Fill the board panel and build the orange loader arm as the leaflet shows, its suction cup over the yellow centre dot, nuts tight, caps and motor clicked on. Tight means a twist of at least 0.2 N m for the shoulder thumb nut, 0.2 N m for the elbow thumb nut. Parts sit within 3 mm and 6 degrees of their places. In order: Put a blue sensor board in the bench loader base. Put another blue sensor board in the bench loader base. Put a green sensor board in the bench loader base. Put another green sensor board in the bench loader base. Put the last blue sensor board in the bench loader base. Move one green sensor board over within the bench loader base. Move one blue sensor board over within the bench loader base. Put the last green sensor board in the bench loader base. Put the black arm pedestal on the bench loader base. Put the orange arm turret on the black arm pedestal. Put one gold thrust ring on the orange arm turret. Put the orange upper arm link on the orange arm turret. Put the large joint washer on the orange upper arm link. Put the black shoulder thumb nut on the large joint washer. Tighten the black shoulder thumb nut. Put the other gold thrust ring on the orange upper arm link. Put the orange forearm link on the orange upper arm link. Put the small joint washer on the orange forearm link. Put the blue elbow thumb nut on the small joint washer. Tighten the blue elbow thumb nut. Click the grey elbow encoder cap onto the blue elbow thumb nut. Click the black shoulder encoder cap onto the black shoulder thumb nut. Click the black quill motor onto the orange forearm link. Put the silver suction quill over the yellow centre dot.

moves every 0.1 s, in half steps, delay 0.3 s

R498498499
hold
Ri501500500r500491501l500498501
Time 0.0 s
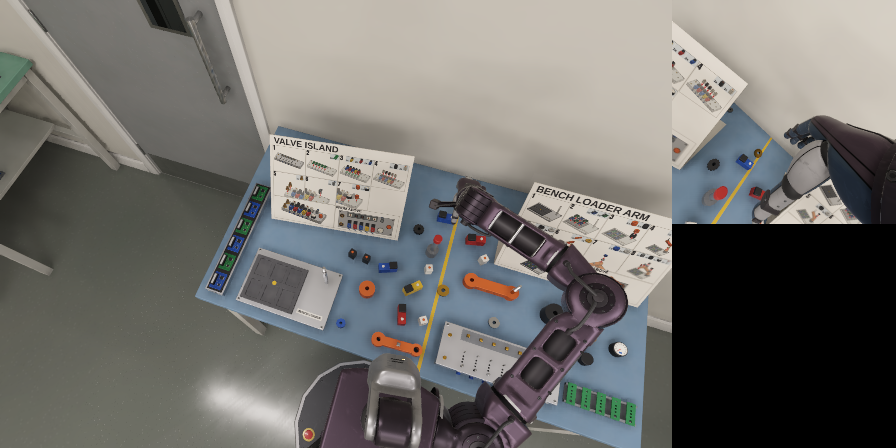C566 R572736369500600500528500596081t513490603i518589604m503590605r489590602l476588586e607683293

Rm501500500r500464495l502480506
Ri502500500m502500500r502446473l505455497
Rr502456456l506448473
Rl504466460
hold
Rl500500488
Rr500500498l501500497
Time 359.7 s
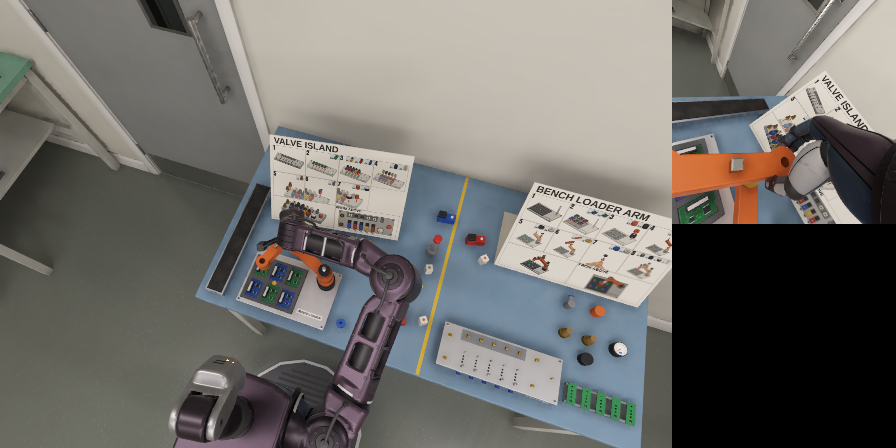C566 R464763362501600494480506598031t512516604i520560605m505561605r492536547l482535543e526700309

R498510499
R498510499
R498512499
R498510499t502536486m501484494
hold
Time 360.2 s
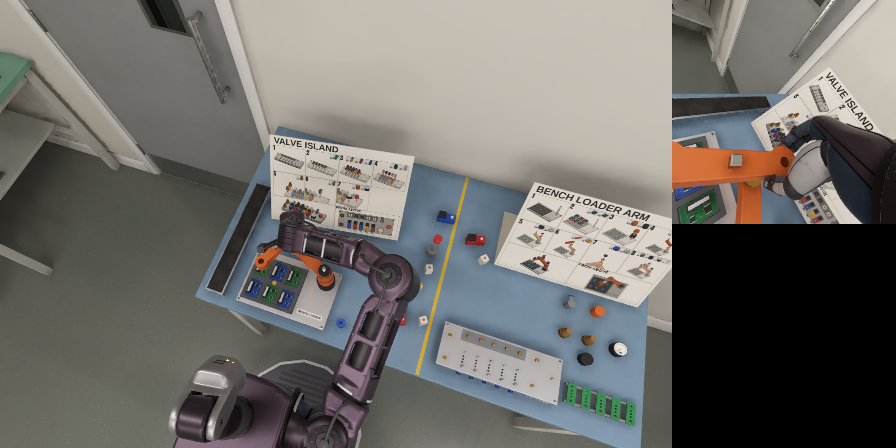C566 R464766361501600494480506598031t514516605i519560605m504560605r492536547l482535543e526702309

hold
hold
hold
R499518498
R499538498e495516506
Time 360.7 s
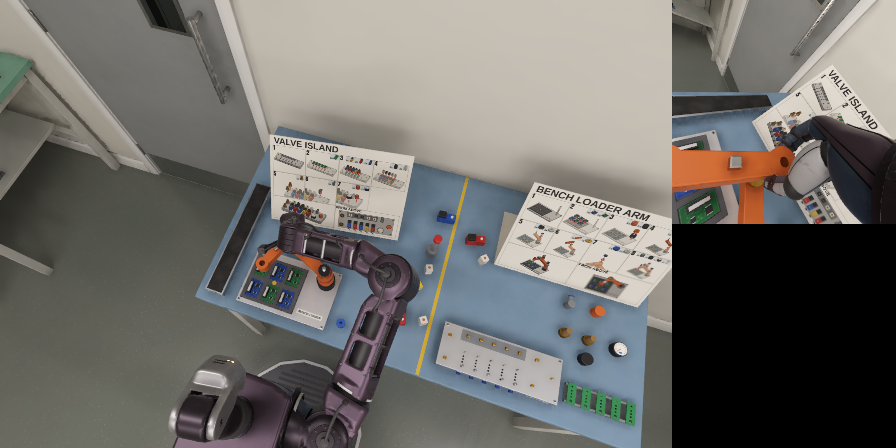C566 R464768361501600494480506598031t514516605i519560605m506560605r492536547l482535543e526703310

R499554498t501536485
R498552499
R497542497
R497536497
R499518498
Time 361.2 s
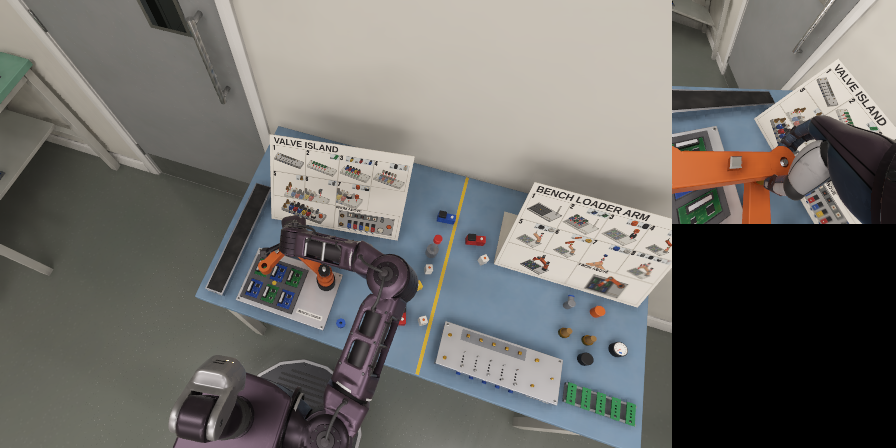C566 R464776361501600494480506598031t513516604i519560605m506561605r492536547l482535543e525708311

hold
R499500496t505536486
hold
hold
R499500498
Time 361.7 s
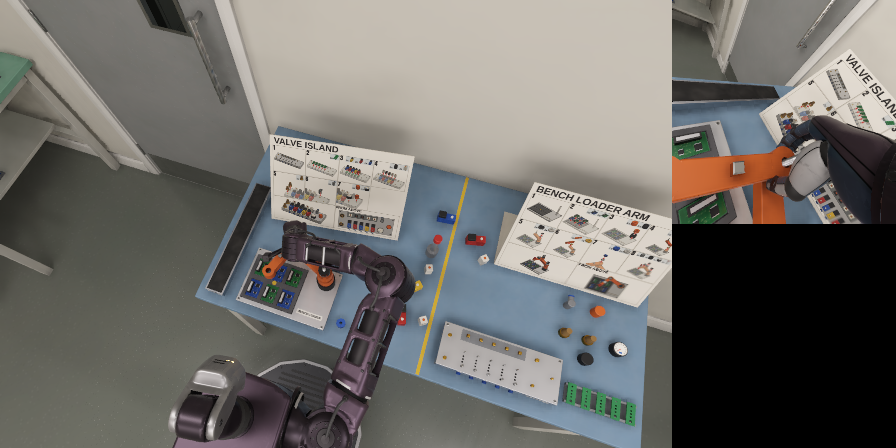C566 R464781361501600495480505598031t511517604i519560605m506561605r492536547l482535543e525711311

R499500498499502498500
hold
R499500498500502500500
hold
Rt506536486m498483494
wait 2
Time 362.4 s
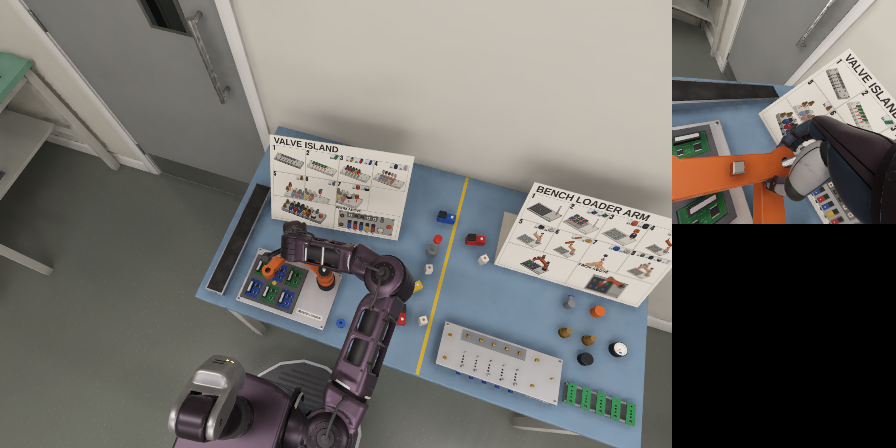C566 R464781361501600495481505598031t511517604i519560605m506561605r492536547l482535543e524711312

hold
Rt502519495i499490497m500491497
Rt499500500i501500500m501500500
Rt499498500i500502500m500502500
Rt499496500i500504500m500504500
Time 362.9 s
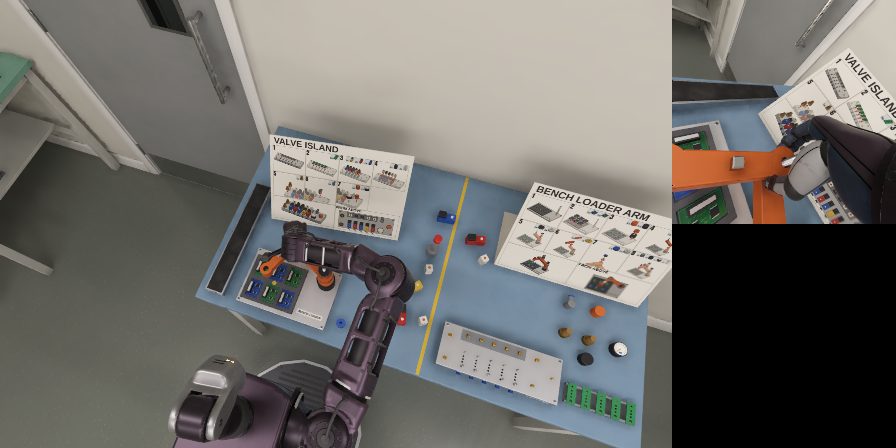C566 R464781362501600495481505598031t513516604i519560605m504561605r492536547l482535543e525711312

Rt500490499i499510500m500510500r500500501l500500501
Rt500487500i500515500m500514500r500498505l501498502
Rt500492500i500509500m500509500r500499504l500498504
Rt500498500i501503500m500503500r500498504l500499503
R498490499r500499504l500500502
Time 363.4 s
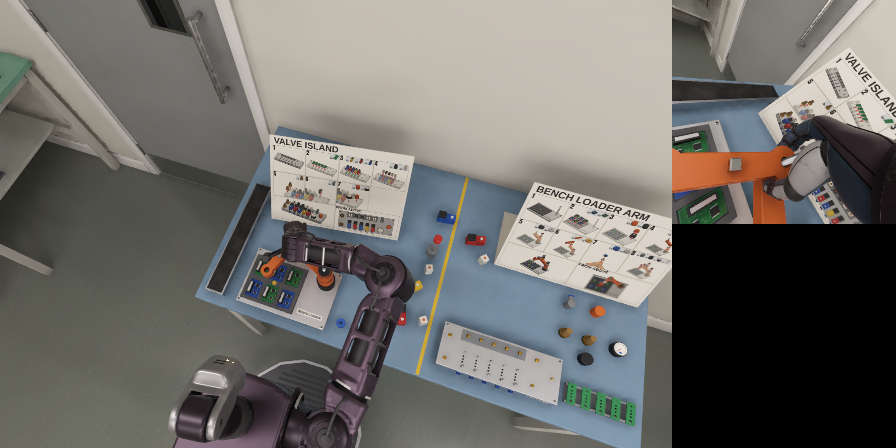C566 R464781361501600494481506598047t513509604i519568605m505568605r492536547l482535543e525711312

R498472499r500499504l500501503
R498450499t500501500r500501503
R498434499r500500501l500500501
R497430497r500500501l500500501e503450489
R497436497l501499501
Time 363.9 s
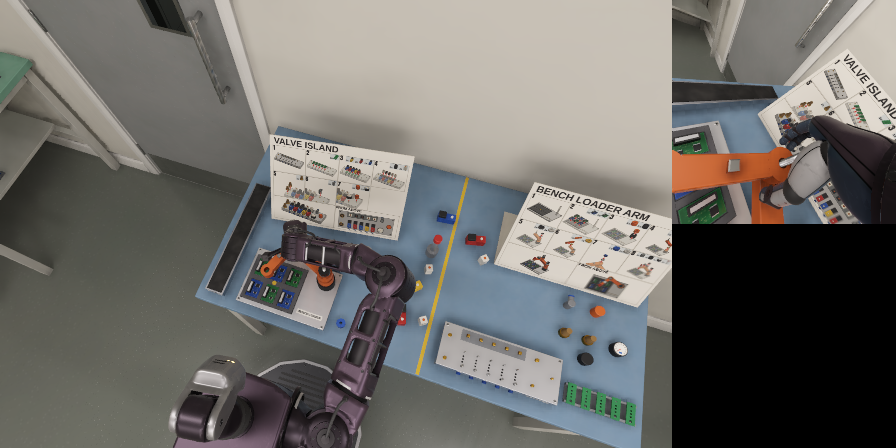C566 R464779361501600494481506598057t513504604i520574606m505574605r492533554l482533547e525710311

R498450499
R498464499
R498478501
hold
hold
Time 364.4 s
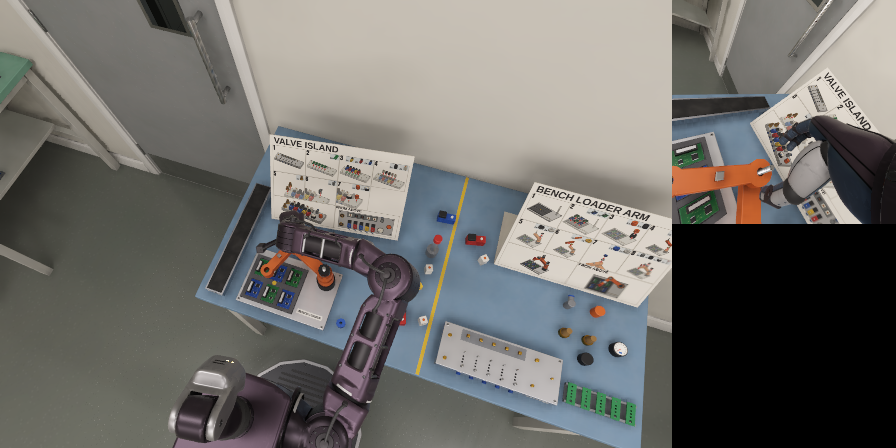C566 R464763361501600495481505598057t513505604i520574606m505574605r492533556l482533550e526699309

hold
R494500495500494500500t500506500i500496500m500495500
R492502494501484502500
R487502491501474502500t500506500i500496500m501495500
R484504490499468502500t500505500i500496500m501495500
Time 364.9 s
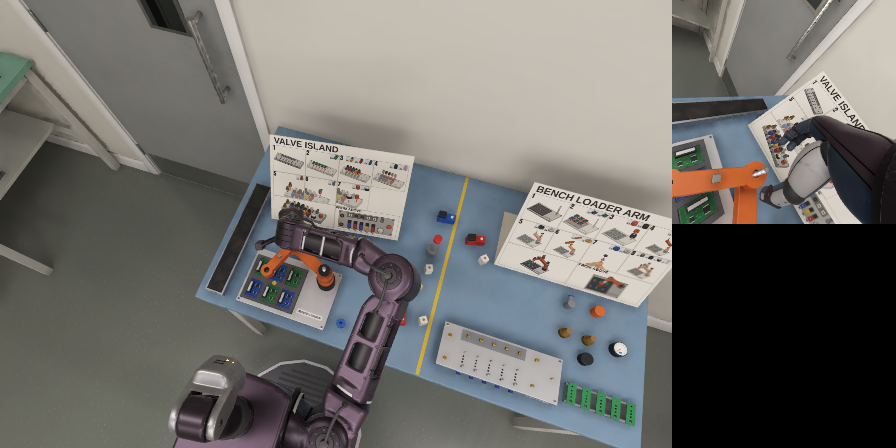C566 R464761361501600494481506598056t513505604i520574606m505574605r492533556l482533550e526698308

R483504491499466504500t500504500i500495500m500495500
R483504491499464504500t500504500i500495500m500495500
R484504490499464504500t500504500i500495500m500495500
R484506488499464504500t500504500i500494500m500494500e504512501
R482504489499464504500i500494500m500494500
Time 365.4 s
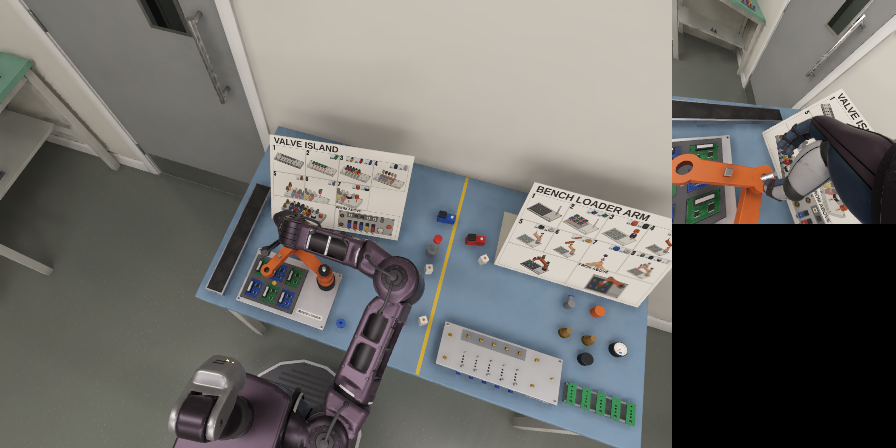C566 R461762360499600494457505590040t513513604i520567606m505566606r492533556l482533550e528701308

R483504491499464504500t500503500i500494500m500494500
R483504491499464504500t500503500i500494500m500494500
R483504491499462502500t500504500i500494500m500494500
R482506489497462503500t500504500i500494500m500494500
R482506489497464503500t500504500i500494500m500494500
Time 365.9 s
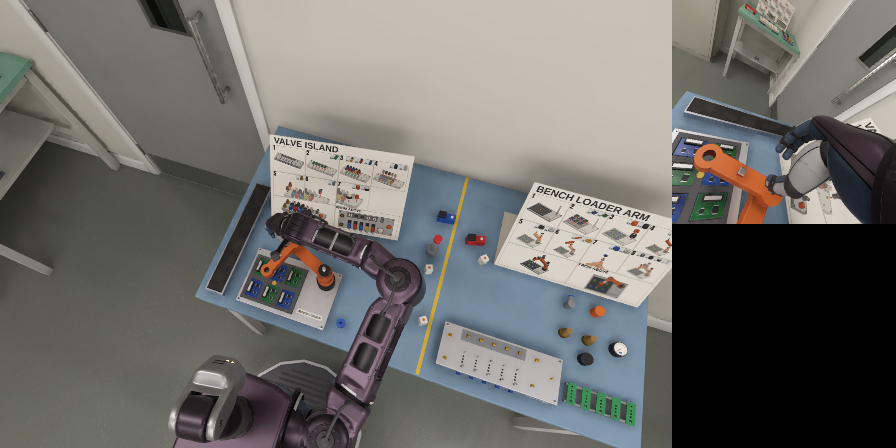C566 R456763357498600493428503569026t513519604i520557606m505556606r492533556l482533550e530707308

R483506491497464503500t500504500i500494500m500494500
R483506491499462502500t500504500i500494499m500494499
R482506489497462503500t500504500i500494499m500494499
R482506489497464503500t499505500i500494500m500495500
R480508489497464503500t499505500e473520514
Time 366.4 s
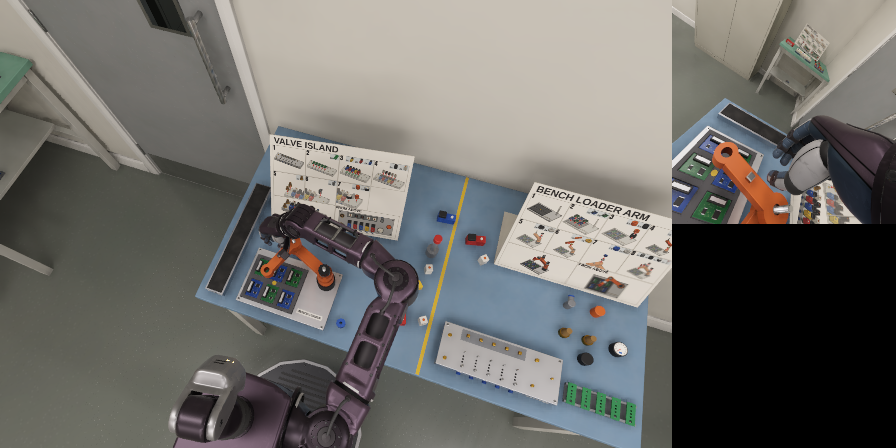C566 R453765355498599490409503542011t513524604i520548606m505547606r492533556l482533550e527715311

R483508491496464501500t500505500m500498500
R483510491496462501500t500505500
R483510491496464501500t500505500
R483514491498464501500t500505500
R483514491498466501500t500502500i500499500m500499500
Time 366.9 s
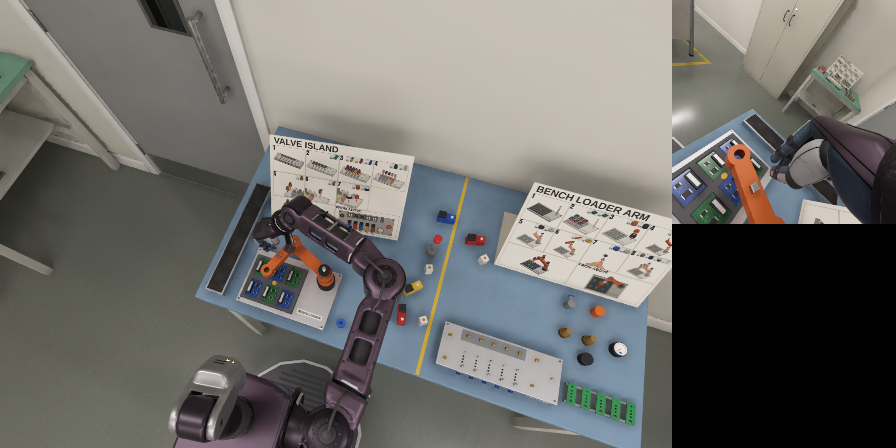C566 R449767352500599486400501510000t513531604i520542606m505542605r492533556l482533550e520721314

R484516490498470501500t501506498i499497499m500497499r500500499
R487518491498476501500t501510496i498495498m499495497r500500498l500500498e467504510
R490520495498482499500r500500497e473496506
R493518496498490499500t500503499i500498499m500498499e482496503
R497512497500496500500i500498499r500500498l500500498
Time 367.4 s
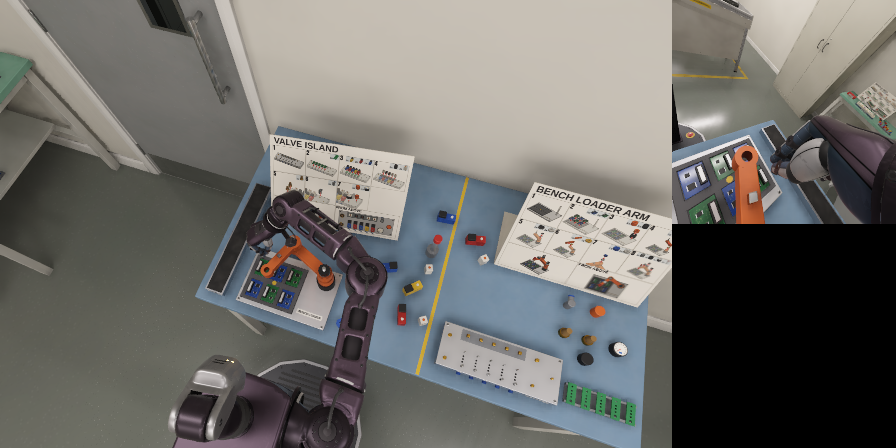C566 R445771350503599484401500483000t513534604i520542605m506542605r492533555l482533550e513725316

Rr500500498
R499500498r500501498l500501499
Rm499498499
hold
R498508499
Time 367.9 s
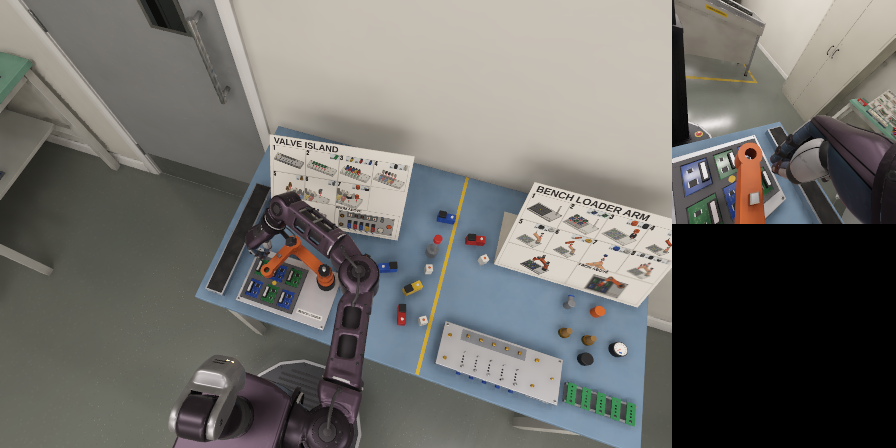C566 R444774350504599483403500477000t513535604i520541605m506541605r492534551l482534546e509725317

R498524499
R501534496
R503534495
R506526492
R509512489
R509502489
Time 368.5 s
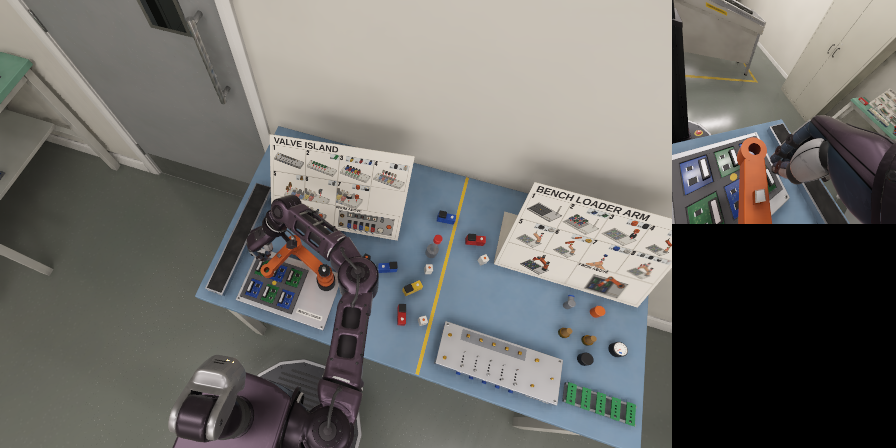C566 R445780349504599483403500477000t513535604i520541605m505541605r492534551l482534546e509729316

hold
R499498496
hold
hold
hold
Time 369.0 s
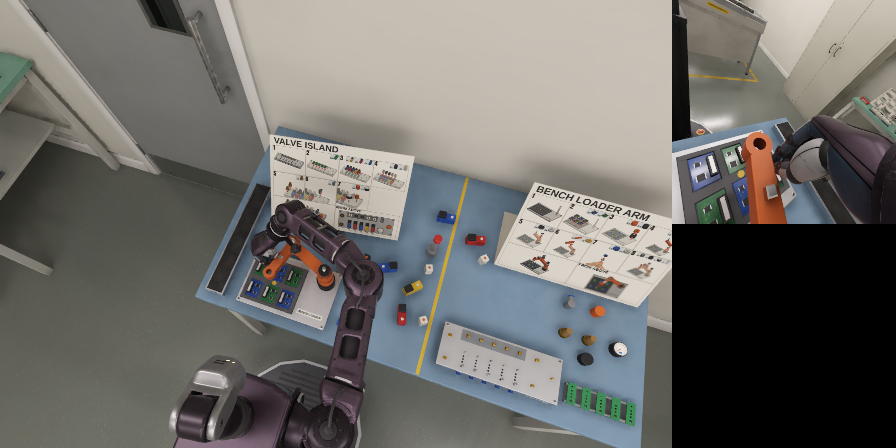C566 R446781348504599484403500477000t513535604i520541605m505541605r492534551l482534546e511730316

R498476499
R499452498
R501434498500510500500e518458499
R503430495500524500500e532452495
R504442493500532500500e541454490
R506460492498536501500
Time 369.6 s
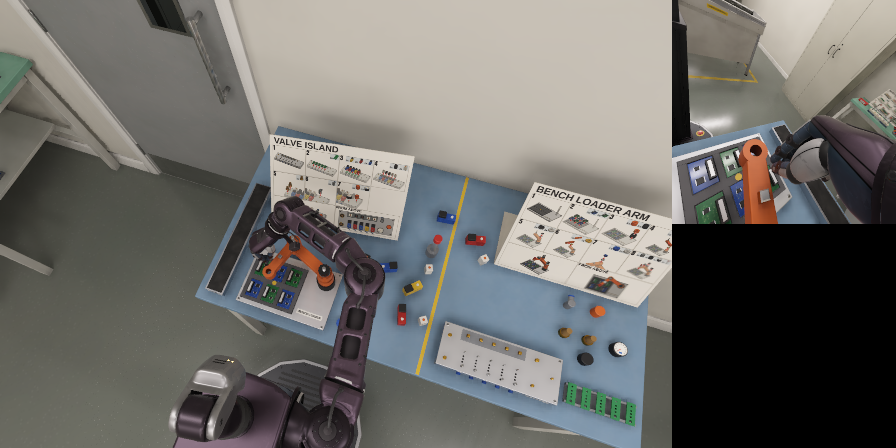C566 R447773348503599483402500479000t513535604i520541605m505541605r492534551l482534546e513725316

R506474494498538501500
R506480494498538501500
R506484492500538500500
R506486492500538500500
R506488494500538500500
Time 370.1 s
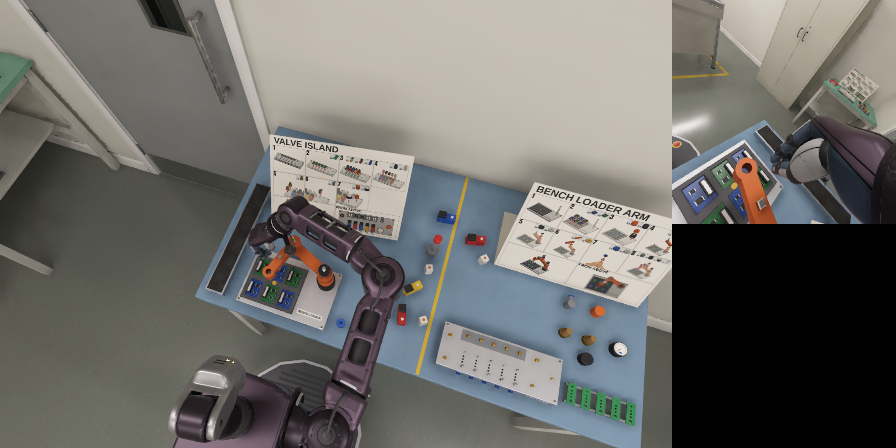C566 R448764347499598483400500508000t513535604i520541605m505541605r492534551l482534546e521717313

R506490494500538500500e524458482
R505492494499538498500
R504492493498538501500
R504492493498538501500
R506494492500538500500
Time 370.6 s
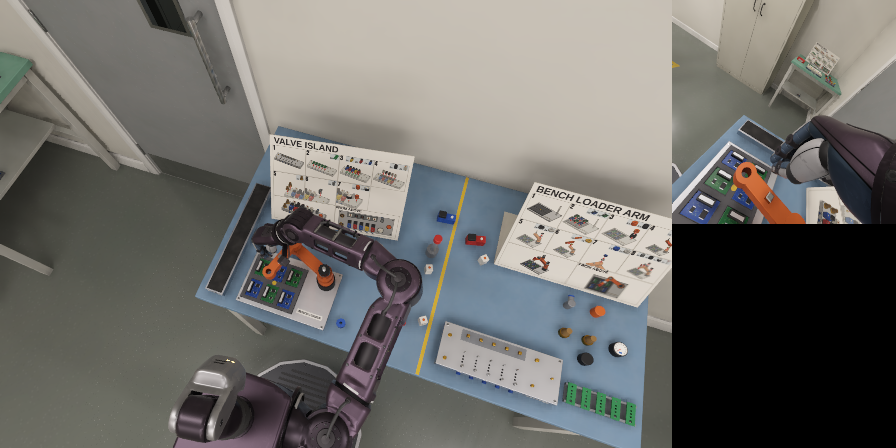C566 R450761345493598484409500540000t513535604i520541605m505541605r492534551l482534546e529709309

R506494492500538500500
R504494493500538500500e491442484
R504494493500538500500
R504494493500538500500
R506494492498538501500
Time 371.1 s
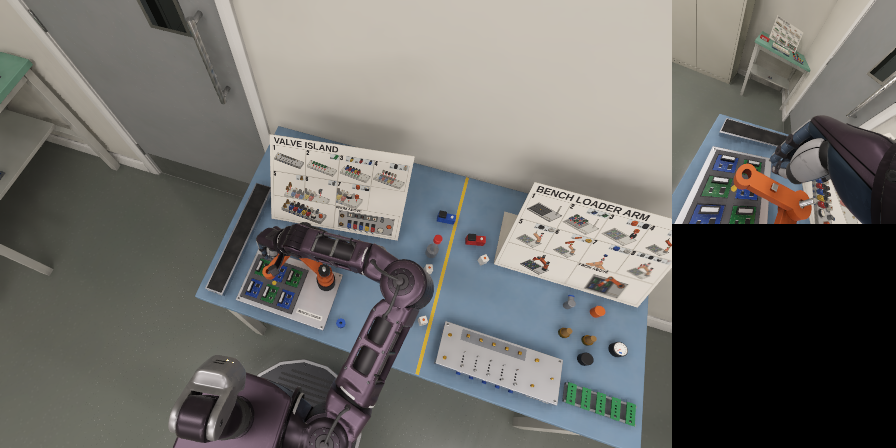C566 R452759344487598487430500571000t513535604i520541605m505541605r492534551l482534546e530694304

R506494492498538501500
R505494494500538500500e497488497
R505496494500538500500
R504496493500540500500
R504496493501540502500
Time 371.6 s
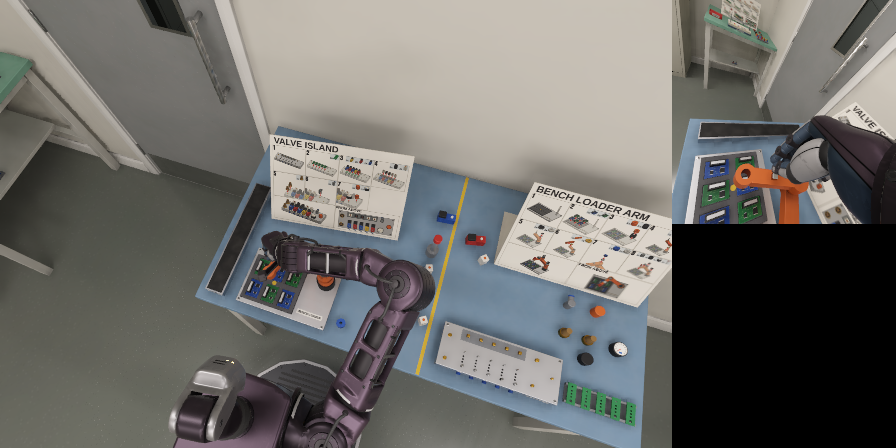C566 R454757342483598492457500590000t513535604i520541605m505541605r492534551l482534546e529688302

R504496493501538502500
R504498493500538500500e483492505
R504502493499538498500
R504504493500538500500
R504506493500538500500
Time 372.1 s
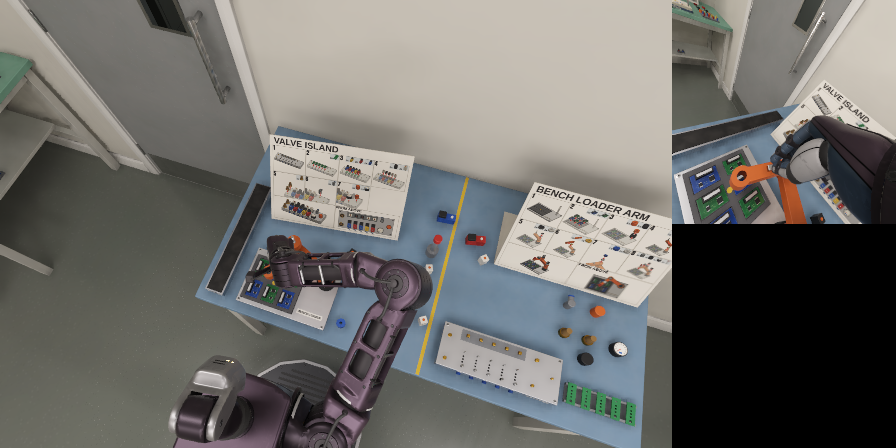C566 R455757341480598498487500599000t513535604i520541605m505541605r492534551l482534546e528688303

R504508493500538500500
R504512493500538500500e469498514
R504518493500536500500e467500514
R504528493500536500500e458496515
R504538493500536500500e453500516
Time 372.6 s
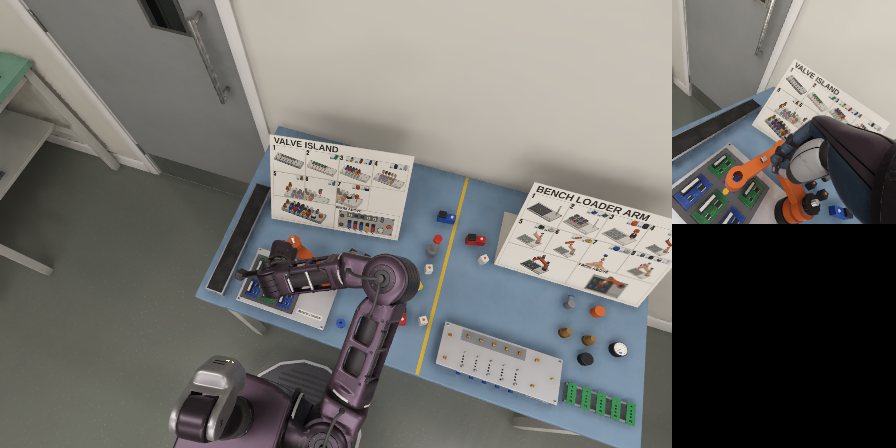C566 R457758340480598505524500597000t513535604i520541605m505541605r492534551l482534546e521687306

R503550495500532500500e456514522
R501556496500522500500e458522521
R499548498500512500500e465516515
R499536498e473506508
R499518498e487504504
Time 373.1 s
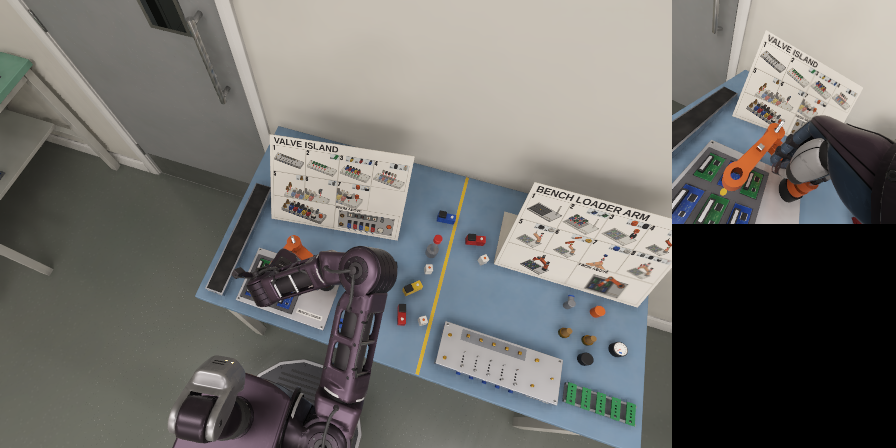C566 R458769338482598510550500586000t513535604i520541605m505541605r492534551l482534546e510689310

R499504496499500498500
R499500498
hold
hold
R498516499
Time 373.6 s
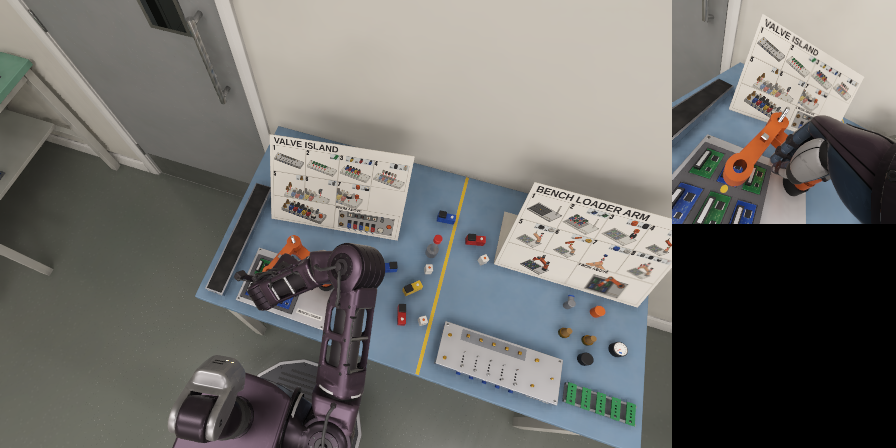C566 R459774338483598511552500585000t513535604i520541605m505541605r492534551l482534546e507690312

R498534501
R495538504e498544515
R491530505e508548514
R489518505e507540510
R487506506e506526506
R490500503
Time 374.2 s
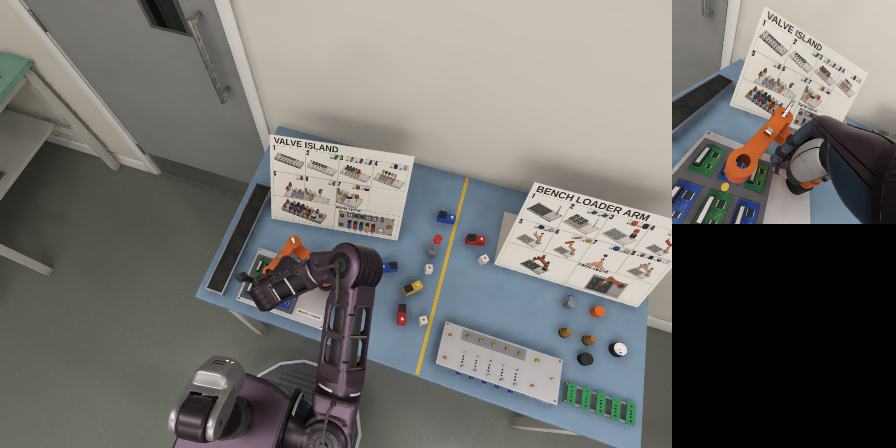C566 R458779339483598510552500585000t513535604i520541605m505541605r492534551l482534546e506695314

hold
hold
hold
hold
R496500501
